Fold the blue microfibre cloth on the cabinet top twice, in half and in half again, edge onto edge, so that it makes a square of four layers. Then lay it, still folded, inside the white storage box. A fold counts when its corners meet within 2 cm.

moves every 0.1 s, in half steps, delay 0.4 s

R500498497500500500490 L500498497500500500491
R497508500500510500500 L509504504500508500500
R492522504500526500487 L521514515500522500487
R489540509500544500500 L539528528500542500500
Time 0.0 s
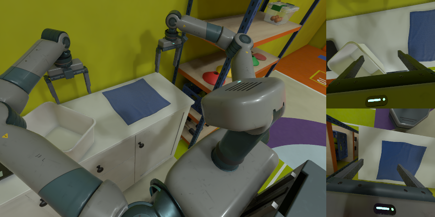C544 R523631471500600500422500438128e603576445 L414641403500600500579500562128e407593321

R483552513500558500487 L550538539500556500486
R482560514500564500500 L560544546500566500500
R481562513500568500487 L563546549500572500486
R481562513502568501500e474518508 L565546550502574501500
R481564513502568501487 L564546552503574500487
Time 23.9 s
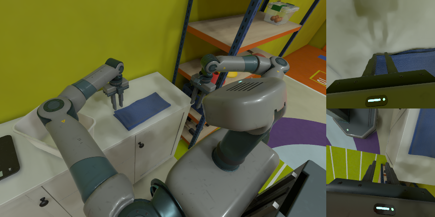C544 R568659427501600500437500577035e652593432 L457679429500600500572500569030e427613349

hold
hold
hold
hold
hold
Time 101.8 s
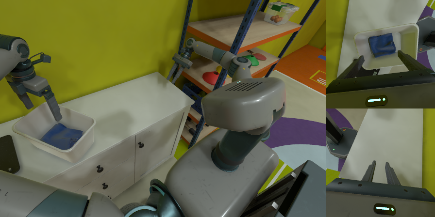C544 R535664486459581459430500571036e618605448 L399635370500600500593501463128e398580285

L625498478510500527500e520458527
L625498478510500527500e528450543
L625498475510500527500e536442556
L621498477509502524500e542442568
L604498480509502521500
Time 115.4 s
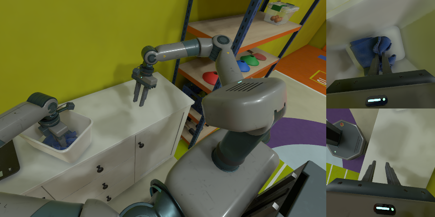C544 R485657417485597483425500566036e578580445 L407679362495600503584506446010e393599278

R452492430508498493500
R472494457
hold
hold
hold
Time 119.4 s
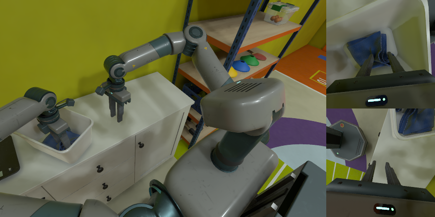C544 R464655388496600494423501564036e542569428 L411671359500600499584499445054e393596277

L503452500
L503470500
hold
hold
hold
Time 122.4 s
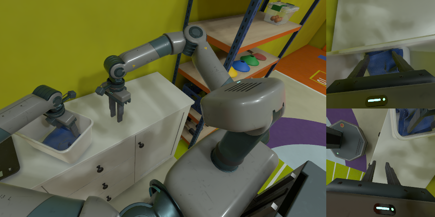C544 R464655388496600494423501564036e542569428 L408675379494598520591514462085e394598284

L510498490
L509488491
L506478492499500502496
L505470486496502499500e503480500
L505464479494506498490
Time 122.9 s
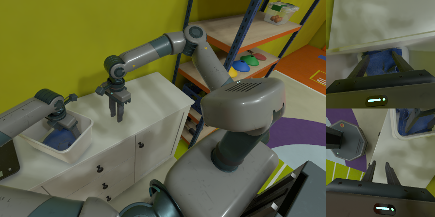C544 R464655388496600494423501564036e542569428 L409677377494598520592514462085e393600282

L506454465488510496500
L507444450484514495490
L506434440479518495500
L507432436476518495493
L508434439479518495500
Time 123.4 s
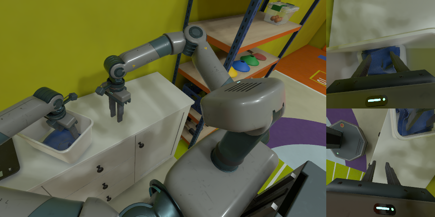C544 R464655388496600494423501564036e542569428 L410673375494598518591513461071e393597281

L507444446481514496500
L504462464487510498500
L504480481
hold
hold
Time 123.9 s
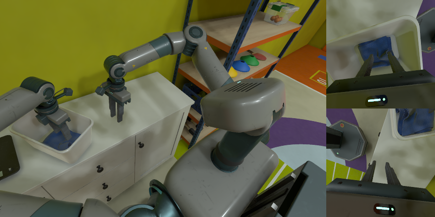C544 R464655388496600494423501564036e542569428 L411661364499600506586504450054e394591277

hold
L510510510501496496494
L519524521501492491484
L530542534504486488500e499518529
L537550542505484484489
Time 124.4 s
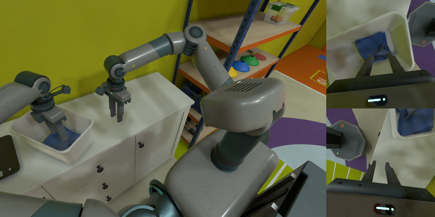C544 R464655388496600494423501564036e542569428 L411657359500600500584500446054e395589276

L540556544506482482500
L540556544506482482500
L532554534504486488500
L525552523
L517546510
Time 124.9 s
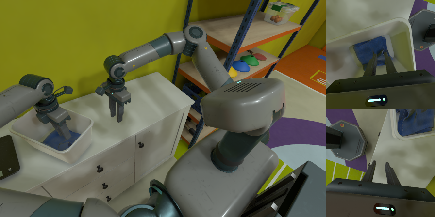C544 R464655388496600494423501564036e542569428 L415662364506600502587496451027e394592279

L512538504
L507530500503500500500
L506522499
L503520500
L503516500
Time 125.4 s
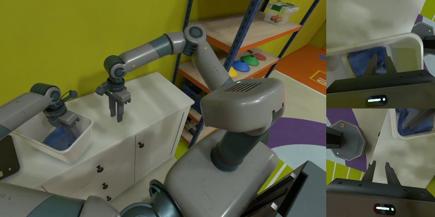C544 R464655388496600494423500564036e542569428 L421674370514599505590489459027e394598285

hold
L503506500
hold
hold
hold
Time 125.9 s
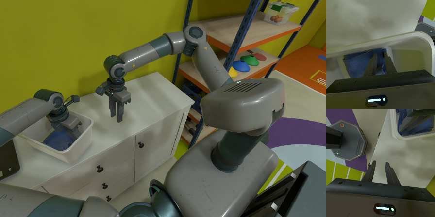C544 R464655388496600494423500564036e542569428 L421679371514599506590490458027e393601285

L500500500
L496502502499500502491e501496508
L495502504
L495502504499500502495
L495502504
L495502504500500500494
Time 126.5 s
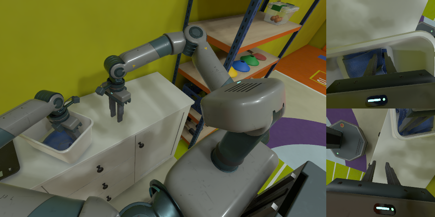C544 R464655388496600494423500564036e542569428 L421680371514599506590490458026e393602285

L493502502500500500494
L495502504
hold
L499502502
hold
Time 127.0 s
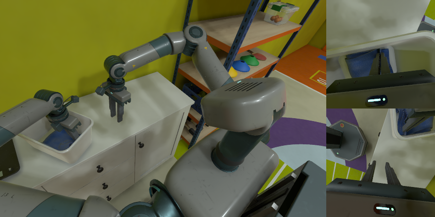C544 R464655388496600494423501564036e542569428 L420680371513599505590490459004e394601285

L501500498
L501488498
L501476498
L502464497
L502456497
L504452495500502500500
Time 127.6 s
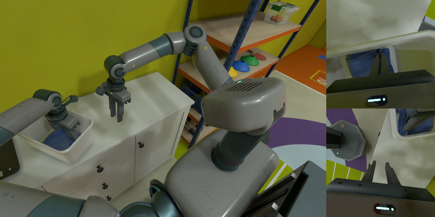C544 R464655388496600494423500564036e542569428 L419680372514599505590490459004e394601286

L504452495500504500500
L504456495
L501458496500504500500
L502470497e503484502
L502482497
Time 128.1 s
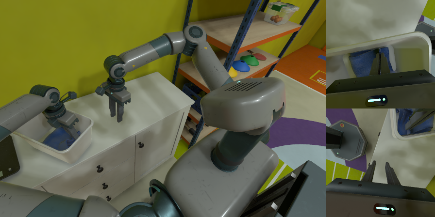C544 R464655388496600494423501564036e542569428 L419674371513599506590490458004e394598285

hold
hold
hold
L507502498498502499500
L512506494500502497500
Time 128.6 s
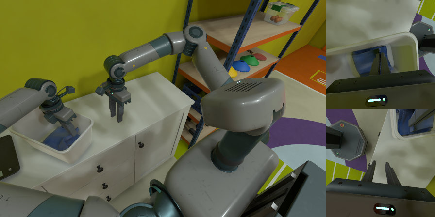C544 R464655388496600494423501564036e542569428 L419667371514599505589490456004e394595284

L514516495498502496500
L512524494498502496500
L508530496498502496500
L505532496
L505532496
L504528498
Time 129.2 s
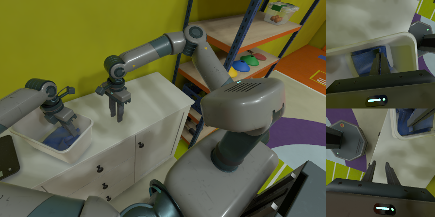C544 R464655388496600494423501564036e542569428 L420668370515599505589489456004e394596283

L503526500
L503526500
L503526500
L503522500
L503516500
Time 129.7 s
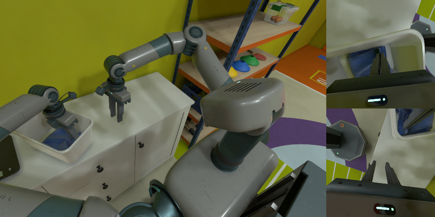C544 R464655388496600494423501564036e542569428 L421675369517599503588486455004e394599284

hold
L507502498500498500500
L511500495500498500510
L512500494
L512498494500500500510
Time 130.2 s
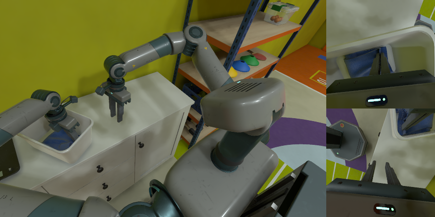C544 R464655388496600494423500564036e542569428 L421680369517598503588486455004e393602284

L511498495500502500500
hold
hold
L503498500e500494503
L503488500
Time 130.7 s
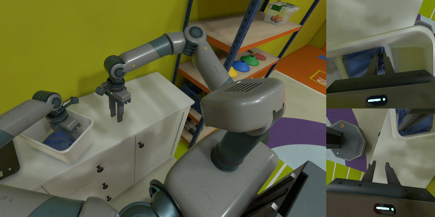C544 R464655388496600494423501564036e542569428 L422680369517599504589487456019e393602284

L503474500
L504464498
L501456498500500500504
L496454495499500502500
L490454490498504506511
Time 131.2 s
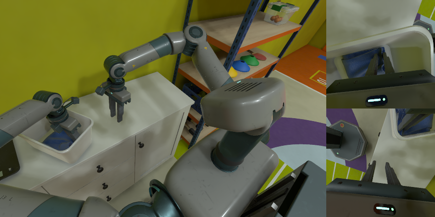C544 R464655388496600494423501564036e542569428 L422680369517599504588487455019e393601284

L480452480497506510500
L470446473498510516512
L463440466497512518500
L462438464497514520508e505462479
L464442468497512518500
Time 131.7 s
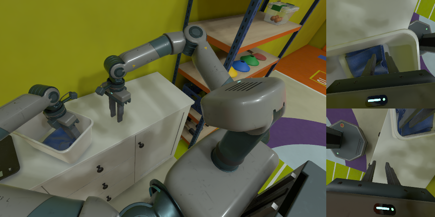C544 R464655388496600494423501564036e542569428 L422672368516599503588487455034e394598283

L468452472498510516500
L479468482497508510500
hold
L500492497
L503496500499500502500
